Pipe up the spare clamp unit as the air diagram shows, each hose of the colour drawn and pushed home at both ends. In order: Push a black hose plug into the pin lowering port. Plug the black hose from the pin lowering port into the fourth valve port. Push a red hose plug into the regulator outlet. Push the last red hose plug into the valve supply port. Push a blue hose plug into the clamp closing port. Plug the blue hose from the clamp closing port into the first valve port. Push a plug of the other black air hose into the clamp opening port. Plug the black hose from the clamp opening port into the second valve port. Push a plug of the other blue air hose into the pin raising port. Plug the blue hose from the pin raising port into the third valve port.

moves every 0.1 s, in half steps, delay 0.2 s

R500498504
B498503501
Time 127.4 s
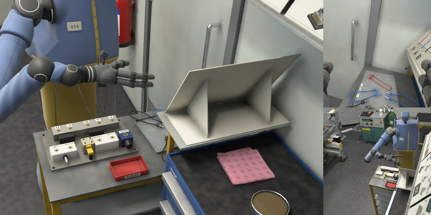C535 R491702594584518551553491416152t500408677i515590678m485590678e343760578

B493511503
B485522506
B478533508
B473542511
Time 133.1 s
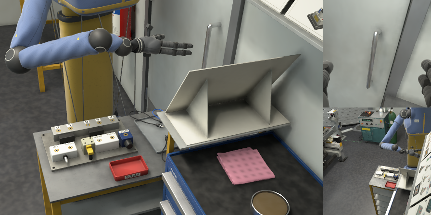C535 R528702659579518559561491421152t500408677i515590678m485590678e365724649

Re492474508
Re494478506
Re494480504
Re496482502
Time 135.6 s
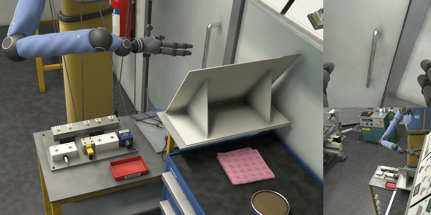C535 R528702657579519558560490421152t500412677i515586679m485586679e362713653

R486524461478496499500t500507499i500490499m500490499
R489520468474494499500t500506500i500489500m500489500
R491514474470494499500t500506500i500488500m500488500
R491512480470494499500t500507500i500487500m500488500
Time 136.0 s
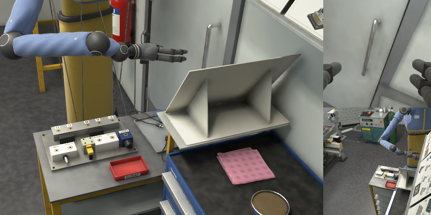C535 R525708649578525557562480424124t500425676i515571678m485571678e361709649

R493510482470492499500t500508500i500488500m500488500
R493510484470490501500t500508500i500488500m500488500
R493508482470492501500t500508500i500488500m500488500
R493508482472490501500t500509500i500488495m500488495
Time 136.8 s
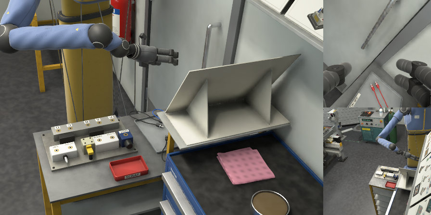C535 R521714640571547552570452448074t500443677i515541671m485541671e361695638

R493508484472488501500t500512488i500497498m500497498
R495508484472486501500t500512484i500498499m500498499
R495508486474484503500t500511489i500501500m500499499e507452472
R495508486474484503500t500504500i500498499m500496499e503440468
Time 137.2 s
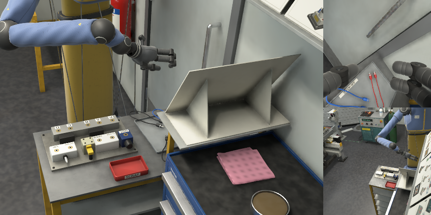C535 R520717636567558547574443465051t500459668i515533661m485533661e362690634

R493508484474484503500t500496503m500499500e505448472
R493510484474484503500t500500497i500498500e509466480
R495510484474484503500t500503495e511460478
R495508486474484503500t500505496e509450476
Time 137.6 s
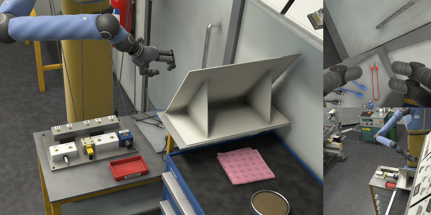C535 R518720632560567543578439485045t500463664i515531660m485530660e364680628

R495510484476482503500i500496499m500497499e513456477
R495510486476482505500i500500499m500501500e517470483
R495512488476482505500i500501500m500501500e517464481
R495510488476480505500e515452479
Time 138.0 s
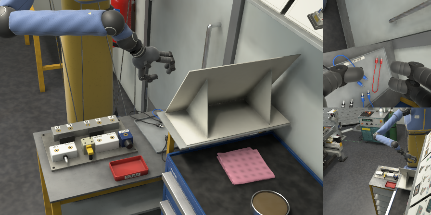C535 R517722628555575538580440504040t500467659i515530660m485530660e366671624

R493512486478480505500e519458481
R495512486478480505500e521458481
R495514488478480507500e521456481
R496514490478480507500e527458483
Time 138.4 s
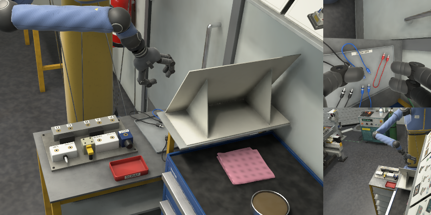C535 R515726624546583532579445527040t500468659i515531660m485531660e370663620

R498516492478478507500e527460485
R498516490480478507500e527458485
R498514490480478507500e530470489
R496516492480478509500e530482493
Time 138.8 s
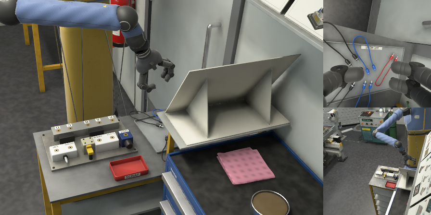C535 R515730621538589525575454547040t500468659i515531660m485531660e374654616

R496518492480478509500e534482493
R500518494482478509500e536472490
R500518494482476509500e540460488
R498518494482476511500
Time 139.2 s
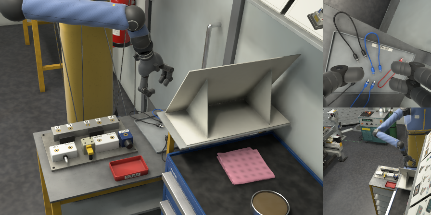C535 R513735618529594518568466565040t500468659i515531660m485531660e380648614

R498518494482476511500
R500520498484476511500e542474494
R500522496484476511500e544464494
R500520496484476511500e546472496
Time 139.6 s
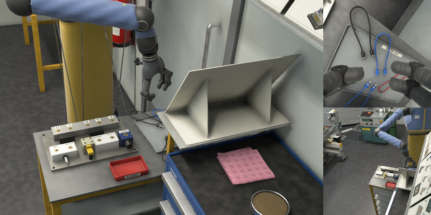C535 R513739616521597512559477578040t500468659i515531660m485531660e388642612

R498526498487476513500e544488500
R500534500487476513500e550484500
R500542498488478511500e552478500
R500550496490482510500e544490502
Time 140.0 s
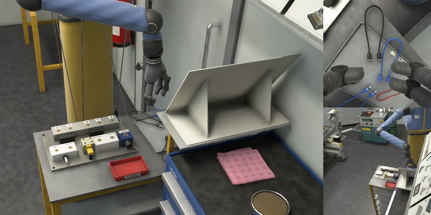C535 R512744614512599505545490589040t500468659i515531660m485531660e397637611

R498556496492488506500
R498562496494492504500
R496562496
R498554498
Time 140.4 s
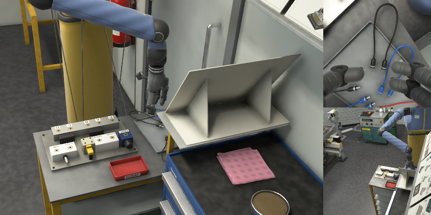C535 R512757613504600499533499594040t500468659i515531660m485531660e407635612

R500540500
R500524500
R500510502
hold
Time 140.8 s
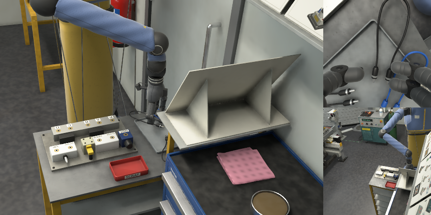C535 R512768611503600499532500595040t500468659i515531660m485531660e409641613

hold
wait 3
R502496506
R502494506
hold
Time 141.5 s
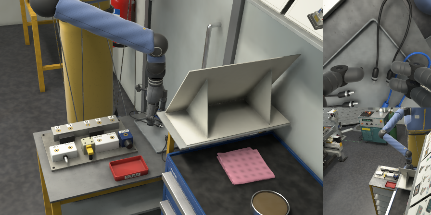C535 R512769611503600498532500595040t500468659i515531660m485531660e409642613

hold
hold
R502506498500502500500t500505500i500495500m500495500
R504516494
R504520492500502502500t500505500i500495500m500495500
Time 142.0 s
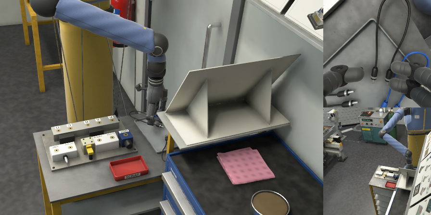C535 R512769612503600498532500595040t500468659i515531660m485531660e409642613

R504520492500502502500t500503500i500495500m500495500
R504518498t500502500i500495500m500495500
R500518500t500502499
R496512496t500503499
